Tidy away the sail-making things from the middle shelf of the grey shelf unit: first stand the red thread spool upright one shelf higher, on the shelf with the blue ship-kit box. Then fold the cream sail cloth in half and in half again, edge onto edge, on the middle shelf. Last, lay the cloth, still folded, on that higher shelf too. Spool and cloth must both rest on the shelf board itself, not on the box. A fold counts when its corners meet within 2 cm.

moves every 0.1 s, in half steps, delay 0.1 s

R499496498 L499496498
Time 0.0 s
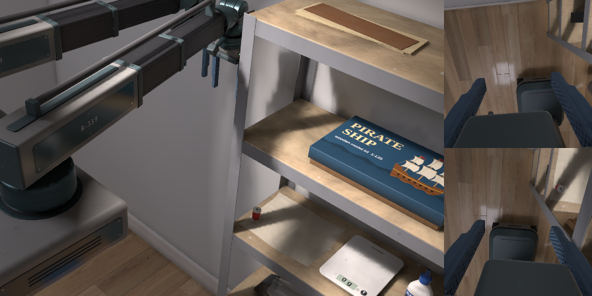C535 R514700602500600500573500432080e503637578 L492700631500600500573500431080e473637613

R486496473501500498500
R464496435505500496500
R449494411507500494500
R447494405505500494500
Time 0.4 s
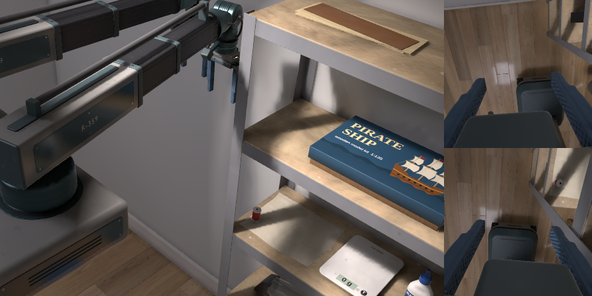C535 R510700593502600502573500432080e499637571 L492700631500600500573500431080e473637613

R451496404505500494500
R459496404507500494500
R478494402508500491500
R504492399512500490500
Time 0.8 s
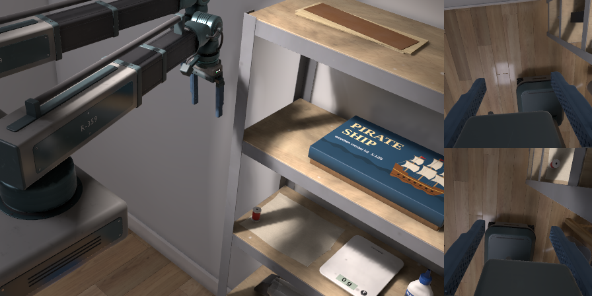C535 R500699573506600507573500432080e486637548 L492700631500600500573500431080e474637613

R533492407513500488500
R561490417515500487500
R577488427515500487500
R582486432514500485500
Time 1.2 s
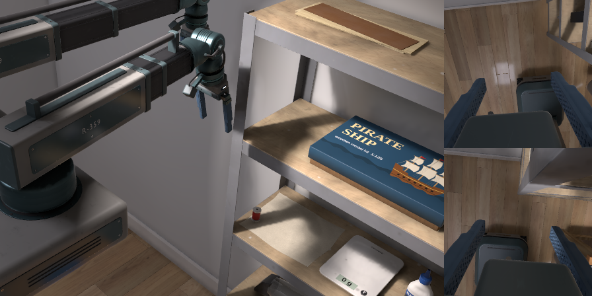C535 R509698554515597517573501432080e484637524 L492700631500600500573500431080e474637613

R583484434514500485500
R583482436514502485500
R583480436514502485500
R583480434514500485500
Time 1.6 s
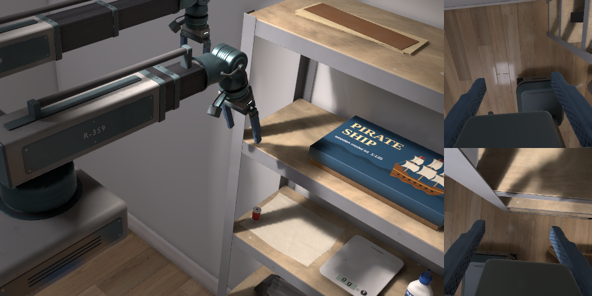C535 R528695540525593528573501432080e493637506 L492700631500600500573500431080e474637613

R561484451509500489500
R527490478
R503494495501500498500
hold
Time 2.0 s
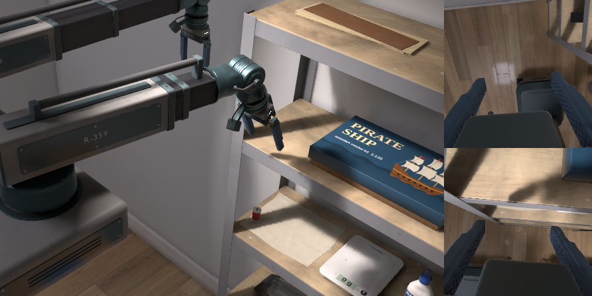C535 R538693532530589533573500432080e499637494 L492700631500600500573500431080e474637613

hold
R498500499 L498498499
R498506499e501508504 L498506499e500508500
R498514501e501518502 L498514499e500518500
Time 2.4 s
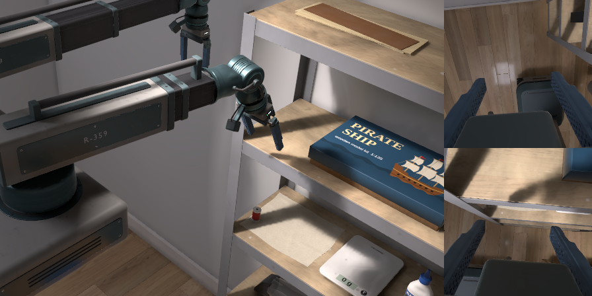C535 R538693532531589534573500432080e499637494 L492700631500600500573500431080e474637613

R498524501e501526502 L498522499e500526500
R499532498e501534502 L499530498e500534500
R499540498e501540502 L499538498e500540500
R499546498e503544503 L499546498e500544500
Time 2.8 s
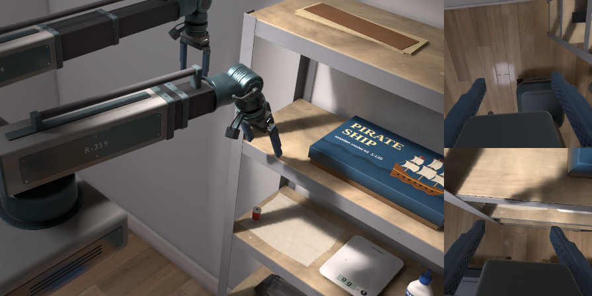C535 R538699532531589533573500432080e499642494 L492706631500600500573500431080e473642613

R498554499e504544507 L498552499e500544500
R498554499e504544507 L498556499e500544500
R498550499e501544504 L498552499e500544500
R497550497e501544502 L498554499e500544500
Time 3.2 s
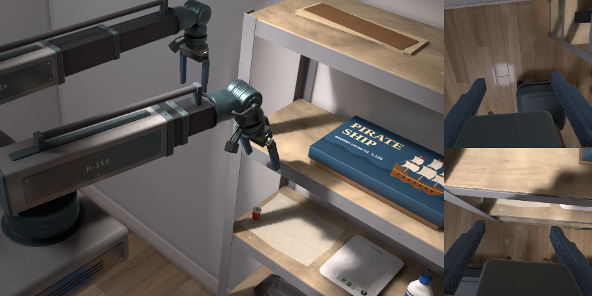C535 R538710532530590532573500432080e500652495 L492716631500600500573500431080e474652613

R497550497e501544502 L498552499e500544500
R499552498e503544503 L499556498e500544500
R499552498e503544503 L499556498e500544500
R499552498e501544504 L499554498e500544500
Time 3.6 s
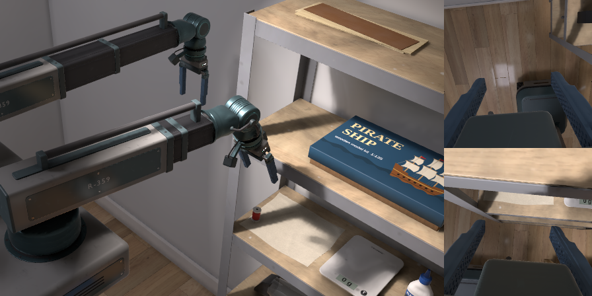C535 R538720532530590532573500432080e500662495 L492726631500600500573500431080e473662613

R498552499e501544504 L498554499e500544500
R498550499e501544504 L498554499e500544500
R498550499e501544502 L498554499e500544500
R498552499e501544504 L498554499e500544500
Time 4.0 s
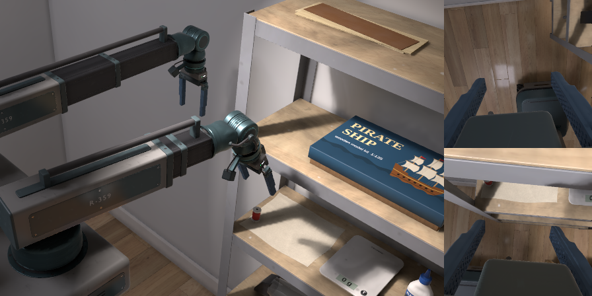C535 R538730532530590532573500432080e500672495 L492736631500600500573500431080e473672613

R499552498e501544504 L499554498e500544500
R499550498e501544502 L499554498e501544502
R499548498e501544502 L499552498e500544500
R498550499e501544502 L498554499e500544500
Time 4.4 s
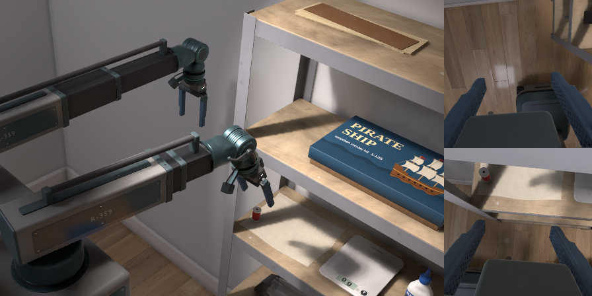C535 R538740532530590532573500432080e500682495 L492746631500600500573500431080e474682613

R498552499e501544504 L498554501e501544502
R498550501e501544504 L498554501e501544502
R500550500e501544504 L499554498e500544500
R499550498e501544502 L499552498e500544500
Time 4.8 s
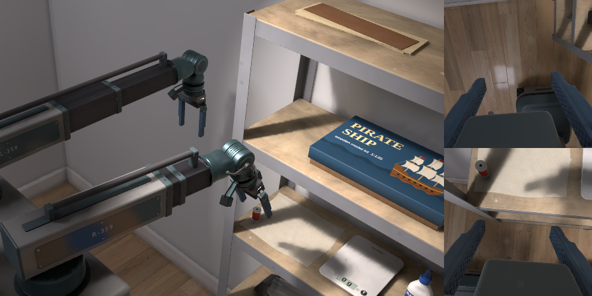C535 R538750532530590532573500432080e500692495 L492756631500600500573500431080e473692613

R499550498e501544502 L499554498e500544500
R498548499e498544501 L498552499e500544500
R498542499e498544499 L498546499e500544500
R498534499e495540497 L498536499e500540500
